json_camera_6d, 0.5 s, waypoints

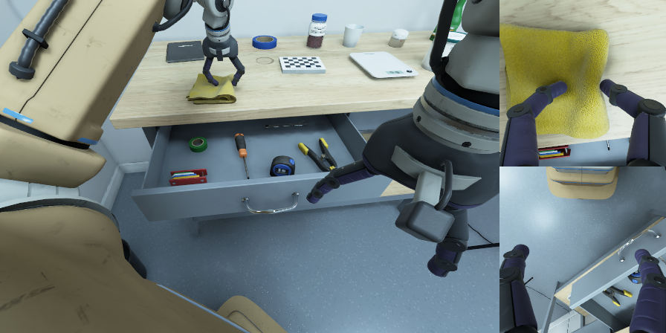R 146 72 257, 0 68 73, -79 -45 42, 126, tips 0 -74 146, 0 74 147. L -78 -263 656, -1 42 91, 100 -1 1, 40, tips 0 29 146, 0 -27 146. Camera 496, 0 -68 -74
{"right": {"position": [0.146, 0.072, 0.257], "rotation": [-0.618, 0.577, -0.534, -0.786, -0.453, 0.421], "gripper": 0.126, "thumb": [0.000, -0.074, 0.146], "index": [0.000, 0.074, 0.147]}, "left": {"position": [-0.078, -0.263, 0.656], "rotation": [-0.011, -0.907, 0.421, 1.000, -0.006, 0.011], "gripper": 0.040, "thumb": [0.000, 0.029, 0.146], "index": [0.000, -0.027, 0.146]}}

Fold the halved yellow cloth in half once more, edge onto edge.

{"right": {"position": [0.146, 0.072, 0.258], "rotation": [-0.618, 0.578, -0.533, -0.786, -0.454, 0.420], "gripper": 0.126, "thumb": [0.000, -0.074, 0.146], "index": [0.000, 0.074, 0.147]}, "left": {"position": [-0.080, -0.276, 0.618], "rotation": [-0.010, -0.930, 0.366, 1.000, -0.006, 0.011], "gripper": 0.018, "thumb": [0.000, 0.020, 0.145], "index": [0.000, -0.016, 0.145]}}
